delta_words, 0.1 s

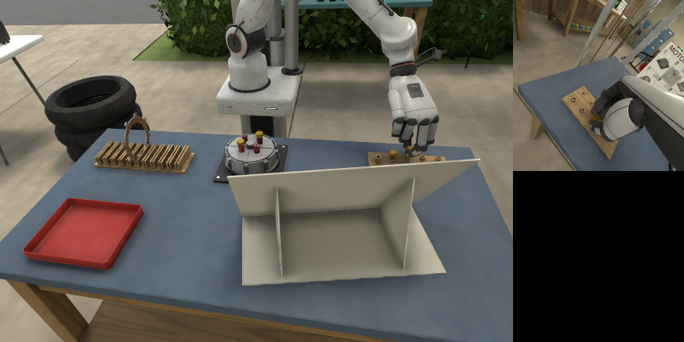R 390 587 783, -1 100 0, 16 0 -99, 11, tips 22 51 176, 33 84 177, 9 83 177, -14 61 80, -31 59 72. Base. Camera 636, -4 64 77, 100 7 0

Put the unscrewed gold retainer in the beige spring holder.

R left 2 down 3 close 11t501511497i499495498m500495498r500500500l501500501 B500500500
